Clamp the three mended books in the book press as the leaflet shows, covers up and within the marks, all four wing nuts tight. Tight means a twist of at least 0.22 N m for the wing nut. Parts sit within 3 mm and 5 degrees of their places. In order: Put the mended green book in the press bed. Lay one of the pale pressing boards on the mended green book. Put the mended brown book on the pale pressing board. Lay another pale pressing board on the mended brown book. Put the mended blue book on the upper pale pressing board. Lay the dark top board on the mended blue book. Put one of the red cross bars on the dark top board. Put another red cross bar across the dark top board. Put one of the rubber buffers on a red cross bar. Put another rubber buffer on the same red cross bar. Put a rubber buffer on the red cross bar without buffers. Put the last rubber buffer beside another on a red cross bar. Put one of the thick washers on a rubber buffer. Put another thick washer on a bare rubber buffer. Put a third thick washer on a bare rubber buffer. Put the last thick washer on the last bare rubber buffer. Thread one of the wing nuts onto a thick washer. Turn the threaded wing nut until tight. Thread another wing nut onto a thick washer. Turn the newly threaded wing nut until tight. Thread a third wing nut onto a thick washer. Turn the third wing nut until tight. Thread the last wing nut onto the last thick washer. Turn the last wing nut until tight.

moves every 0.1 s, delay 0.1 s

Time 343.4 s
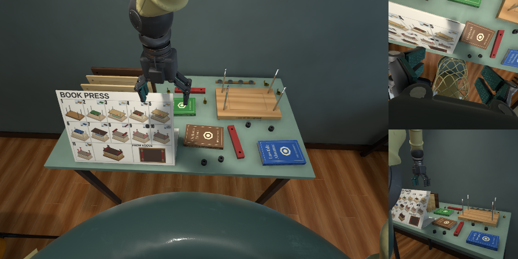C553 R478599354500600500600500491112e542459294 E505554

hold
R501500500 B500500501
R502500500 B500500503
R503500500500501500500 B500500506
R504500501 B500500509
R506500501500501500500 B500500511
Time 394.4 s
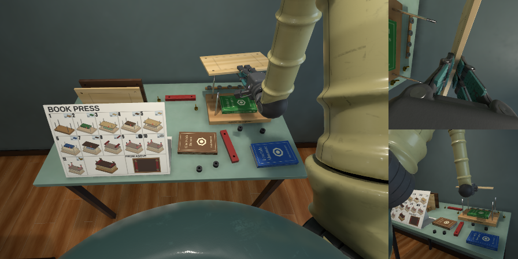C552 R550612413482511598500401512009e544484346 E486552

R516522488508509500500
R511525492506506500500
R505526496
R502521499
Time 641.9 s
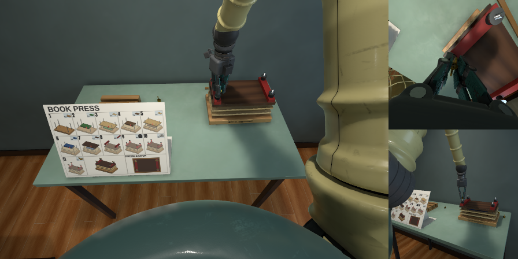C552 R526630411500600500587499549014e536477337 E486552

hold
R500500500
hold
hold
R500501500
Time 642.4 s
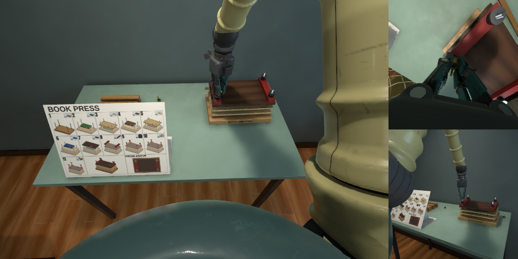C552 R525630411500600500587499549014e535477338 E486552

R500502500
R499502500
R499501500
hold
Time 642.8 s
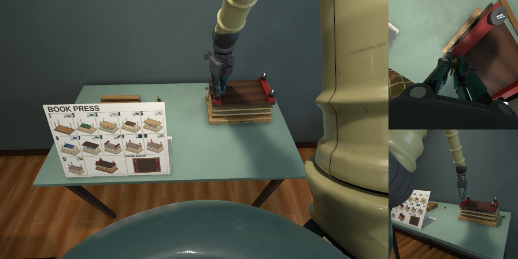C552 R525631411501600500587499549014e535478338 E486552

R500500500
hold
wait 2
R499501499
R499502499
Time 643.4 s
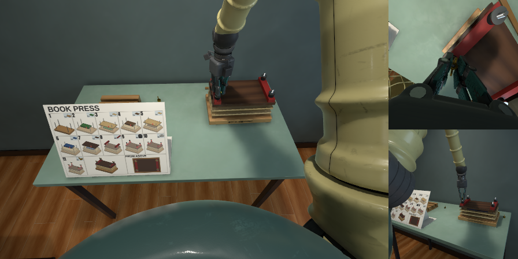C552 R525631411500600500587499549014e535478338 E486552

R500503499
hold
R500502500
hold
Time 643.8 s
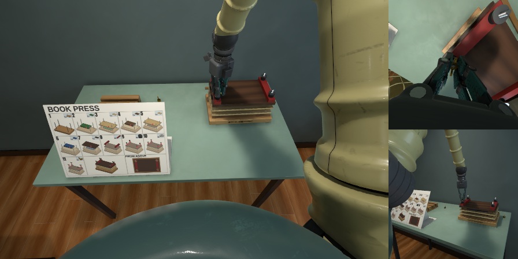C552 R525633411501600501587499549014e535478339 E486552

hold
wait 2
R500501500
R500502500
R499503500
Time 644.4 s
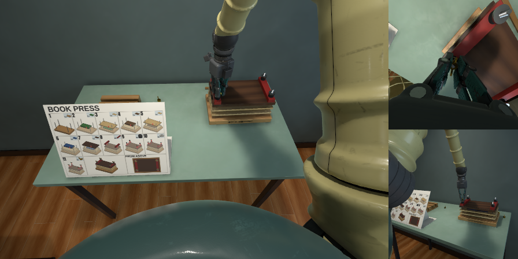C552 R526633411500600500587499549014e535479339 E486552

R499504499
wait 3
R499504499499514500500
R499504499500530500500
R499504499500540500500
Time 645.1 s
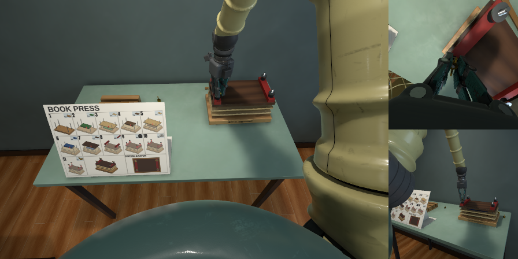C551 R525633411500600500591500541014e533479339 E486552

R499504499500546500500
R499504499500549500500
R499504499500549500500
R499504499500549500500e458512495
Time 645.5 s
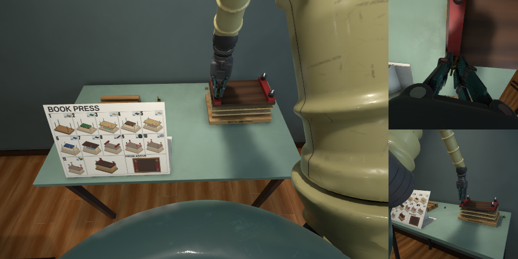C552 R525633411500600500597500476014e520480337 E486552

R499504499500550500500
R499503499500550500500
R499503499500549500500
R499503500500547500500e479510498
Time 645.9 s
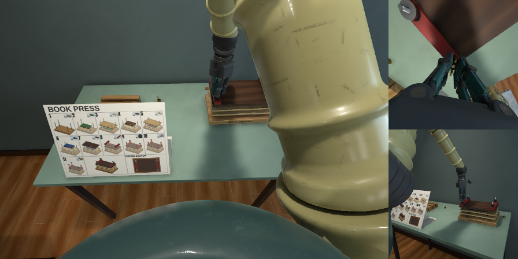C552 R526633411500600501555501416014e503485334 E486552

R499503500500546500500e495504501
R499503500500545500500e501501502
R500503500500545500500e499502501
R499503500500545500500e499502502
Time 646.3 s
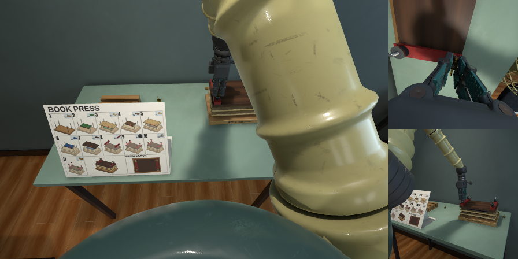C551 R525633411500600501488501401014e498488333 E486552

R499503500500545500500e499502502
R499503500500543500500e500502501
R500503500500539500500e505499502
R500503499500529500500e509497503
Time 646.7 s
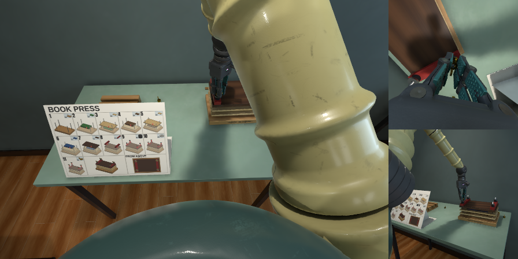C551 R525633411501600500429501430014e497488333 E486552

R500503499500515500500
hold
hold
R500501499e506498501
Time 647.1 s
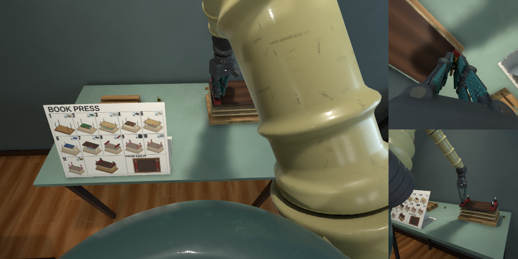C552 R526633411501600500413501451014e499487333 E486552

R500500499500500500540e509496501
hold
hold
hold
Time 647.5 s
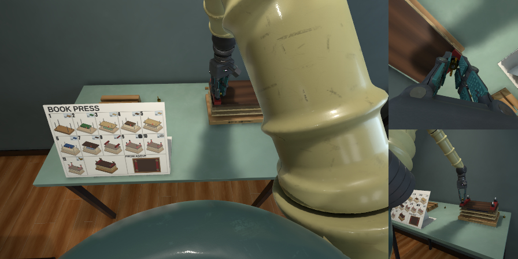C552 R525633411501600500413501451030e501486334 E486552

hold
hold
R500500500500498500500
R499500500500486500500
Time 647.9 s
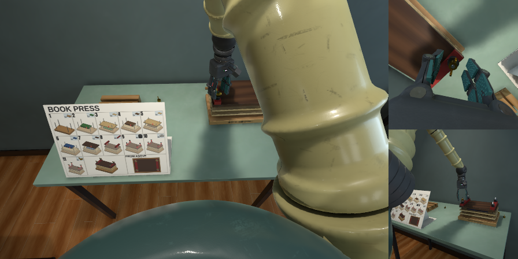C552 R526633411501600500413501451054e501486334 E486552

R499499500500471500500
R500499500500460500500
R501500499500454500500
R500501500500453500500
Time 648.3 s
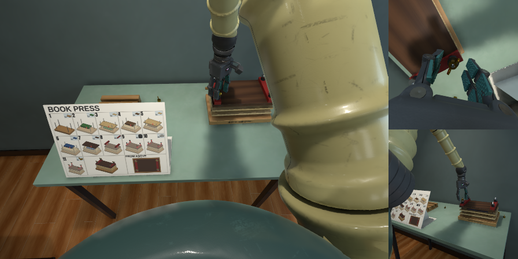C552 R525633411501600500438501421054e509483335 E486552

R499501500499452500500
R499500500499452500500
R500499500500452501500e541495507
R500499500500452501500e542496507
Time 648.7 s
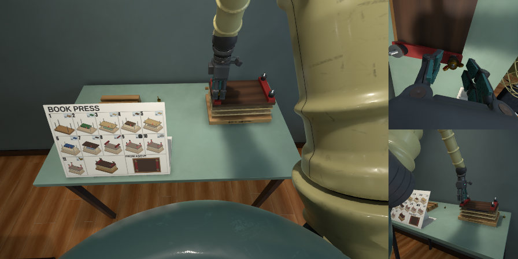C552 R525634411501600500508500400054e525480338 E486552

R500499500500452500500e538499506
R499500500500452500500e536501506
R499500499499452500500e537502506
R500499499500452500500e537503506
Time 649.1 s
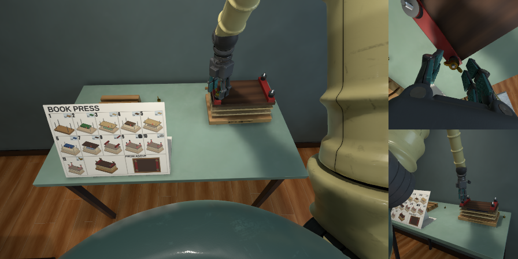C552 R525633411500600500573500432054e542479341 E486552

R500500500500452500500e536505506
R500500499500452500500e536507506
R499500499500453500500e537509506
R500500499500458500500
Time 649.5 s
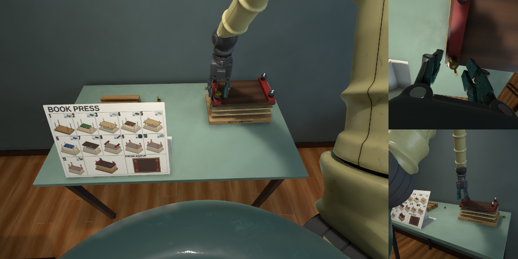C552 R525633411500600500600500500054e558481343 E486552

R500500500500466500500
R500500500500481500500
R499500500500494500500
hold
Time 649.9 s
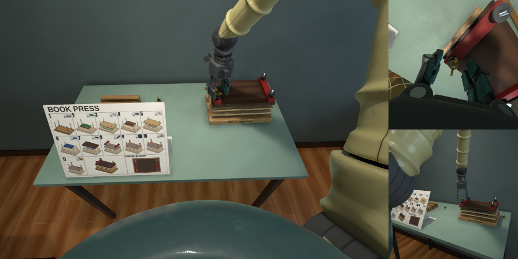C552 R525633411500600500587500548054e569484345 E486552

hold
hold
hold
hold
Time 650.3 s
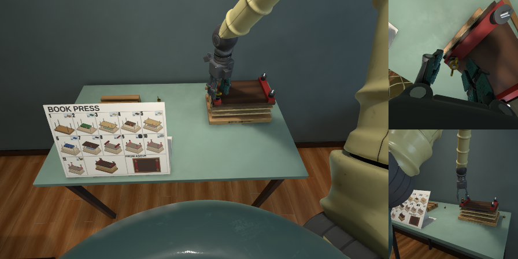C552 R525633411500600500587500549054e569484345 E486552

R500499500500500500482
hold
R501500500
hold
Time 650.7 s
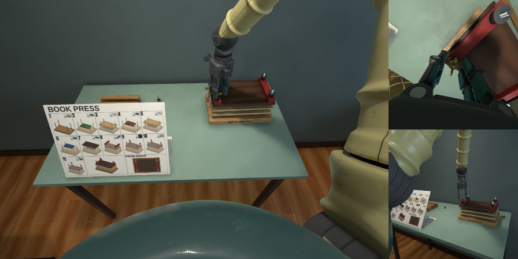C552 R525633411500600500587500549036e569484345 E486552

R500500500500500500464
hold
hold
hold
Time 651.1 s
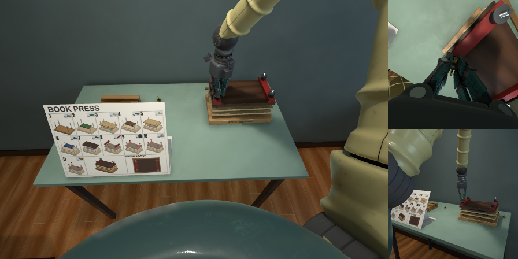C552 R526633411500600500587500549014e569485345 E486552

R500500500500505500500
R500500499500512500500
R500500499500525499500
R500500499500541499500
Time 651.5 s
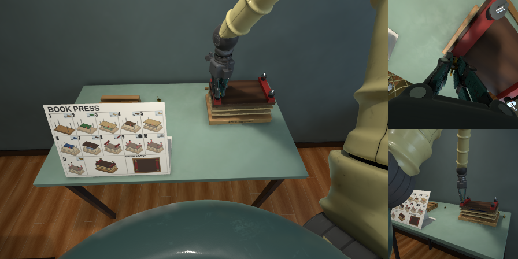C552 R526633411500600500593500537014e568484345 E486552

R500501500500550500500e463492495
R500501500500552499500e462493495
R500501500500553499500e459494494
R500501500500554500500
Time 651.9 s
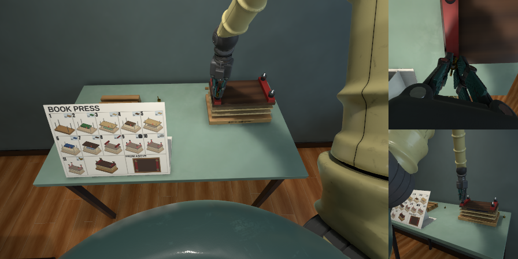C552 R525633411500600500593500463014e553480343 E486552

R500501499500553499500
R500501499500553499500
R500501499500553499500
R501501499500553499500
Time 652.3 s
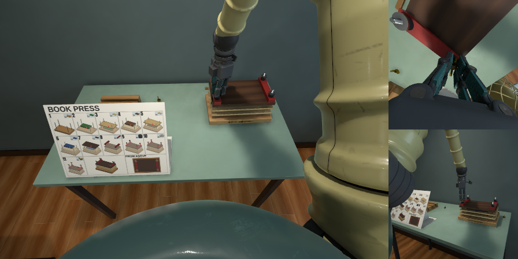C552 R526633411500600500537500407014e535479340 E486552

R501501499500553499500e459506494
R501500500500553499500
R501500500500553499500
R501500500500553499500
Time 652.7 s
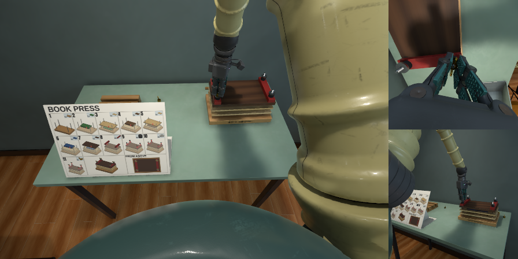C552 R526633411499600500458500409014e518481337 E486552

R500500500500545499500
R500501500500531499500e476509497
R500501500500518499500e492504499
R501501500500508499500e498501500
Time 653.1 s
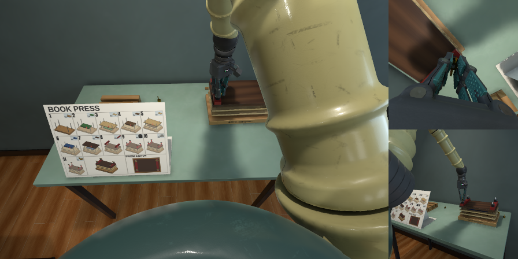C552 R526633411500600500415500448014e504485335 E486552

hold
hold
hold
R500501500500499499540
hold
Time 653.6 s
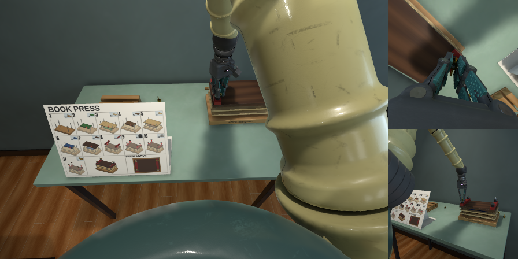C552 R526633411500600500412500452014e504485335 E486552

hold
hold
hold
hold
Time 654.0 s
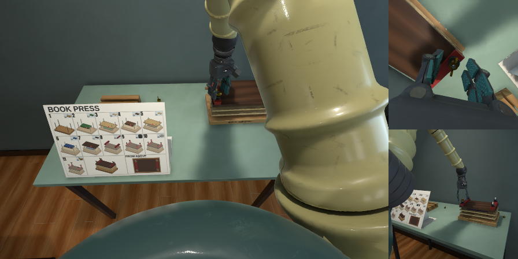C552 R526634411501600500413501451054e503486334 E486552

R500500500500495500500
R500500500500488500500
R500500500500475500500
R501499500500460500500
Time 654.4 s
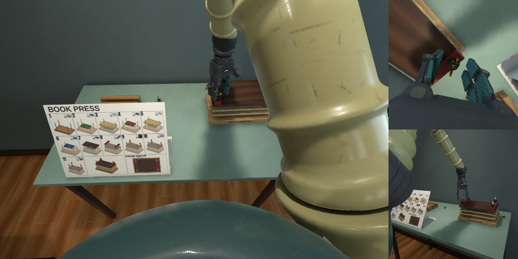C552 R526634411501600500417501444054e505485335 E486552

R500500500499450500500
R500500500499447500500
R500500500500448500500
R500499499500447501500e545494507
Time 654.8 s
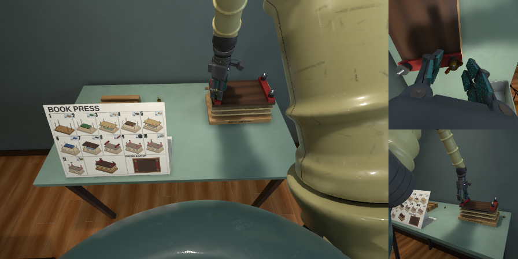C552 R526634411501600500474500404054e519481337 E486552

R500499500500448500500e545496507
R500499500500448500500e541499507
R499500500499448500500e539501507
R500500499499448500500
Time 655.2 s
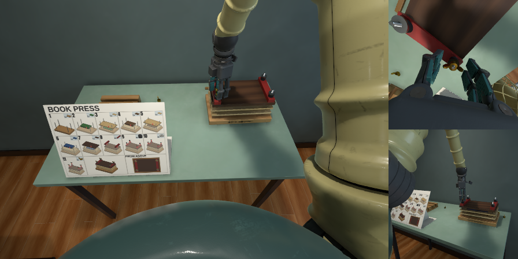C552 R525634411500600501553500415054e538479340 E486552

R500500499500448500500
R500500500500447500500
R500499500500448500500
R499499500499448500500e543511507
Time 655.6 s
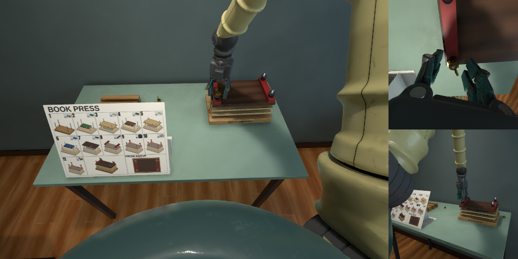C552 R526634411501600500598500479054e555481343 E486552

R499500499500455500500e538511506
R500500499500469500500
R499499499500483500500
R499499499500494500500
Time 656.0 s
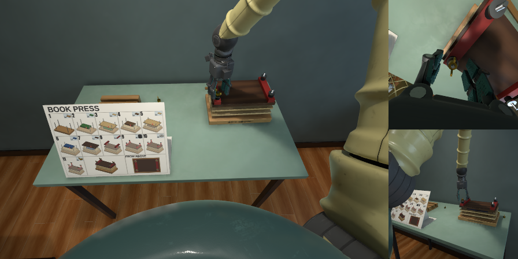C552 R525634411500600500590500544054e569485345 E486552

hold
hold
R500500500500500500460
R499500500500500500460
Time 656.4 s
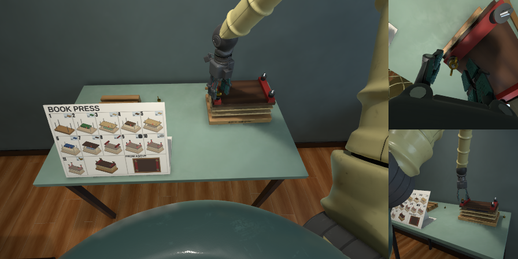C552 R526634411500600500587500549054e571485346 E486552

R499499500500500500460
R500499500500500500472
hold
hold
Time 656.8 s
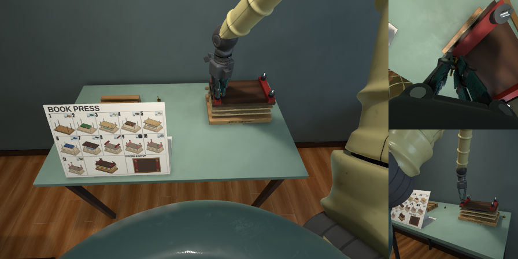C552 R526634411500600500587500549014e571486346 E486552

R500500500500505500500
R500500500500512500500
R500500499500525500500
R500500499500541500500
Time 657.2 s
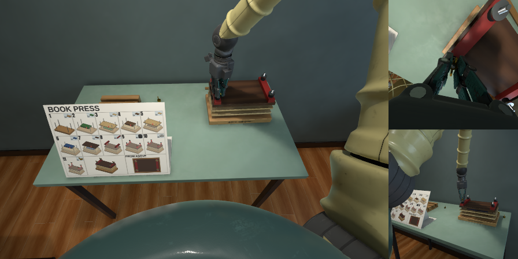C552 R525634411500600500591500541014e569485345 E486552

R500500499500550499500
R500500499500553499500e459491494
R500500500500553499500
R500500500500553499500
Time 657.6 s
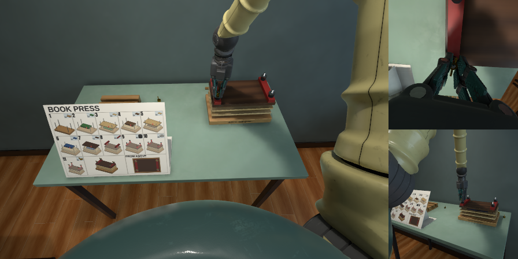C552 R526634411500600500596500472014e555481343 E486552

R499500500500553499500
R499500500500553499500
R500500500500553499500e459501493
R500500500500552499500e460503493
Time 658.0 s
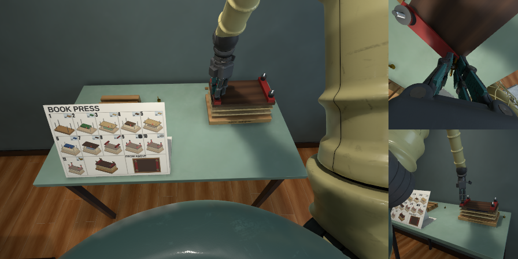C552 R525634411500600500545500411014e537479340 E486552

R500500500500552499500e458504493
R500500500500553499500e457506494
R500500500500553499500e457509493
R500500499500552499500
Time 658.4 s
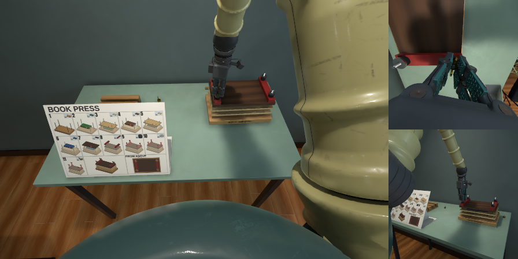C552 R525634411500600500466500406014e520481337 E486552

R500500499500545499500
R500500499500531499500
R500500500500517499500
R500500500500507499500
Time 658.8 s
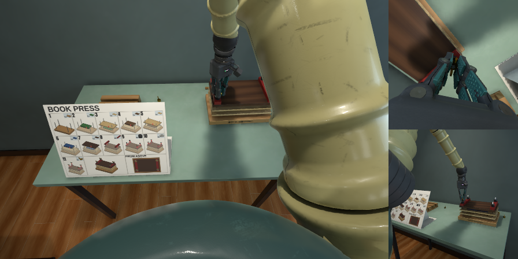C552 R526634411500600500416500446014e506485335 E486552

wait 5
R500501500
hold
hold
R500501500500500500540
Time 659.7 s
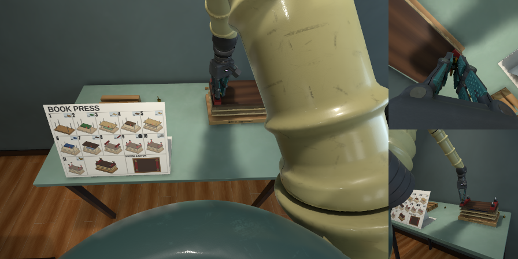C552 R526634411500600500413500451014e503486335 E486552

hold
hold
hold
hold
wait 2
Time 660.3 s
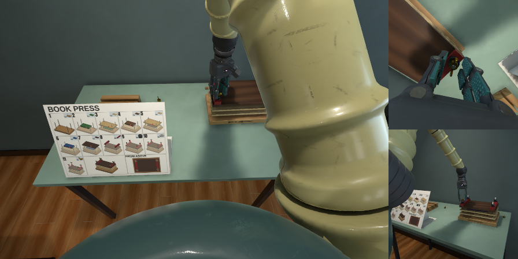C552 R526634411500600500413500451048e504486335 E486552

hold
R500499500500495500500
R500500500500487500500
R500500499500475500500
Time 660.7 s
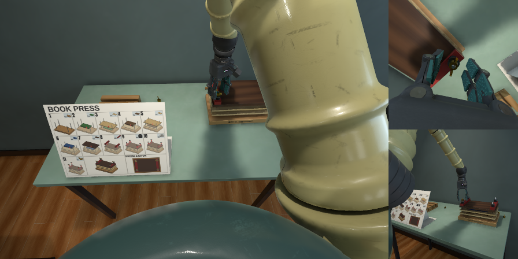C552 R526634411500600500416500446054e504485335 E486552

R501500499500460500500
R501499500500450500500
R500499500500447500500e542490507
R500499500500447500500e543492507
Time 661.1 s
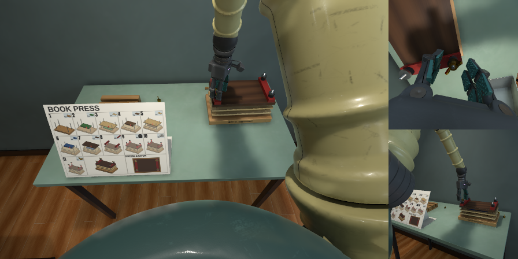C552 R526634411500600500464500407054e516482337 E486552

R500499499500447500500e541495507
R500500500500447500500e540497507
R499500500499448500500e539499507
R499500500499448500500e539501507
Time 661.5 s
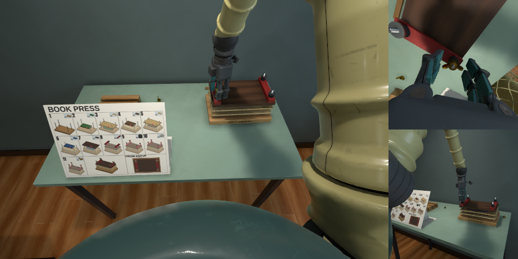C552 R526634411500600500544500410054e534479340 E486552

R500500500500448500500e539503507
R500500500500448500500e539505507
R500500500500448500500e540507507
R500500500500448500500
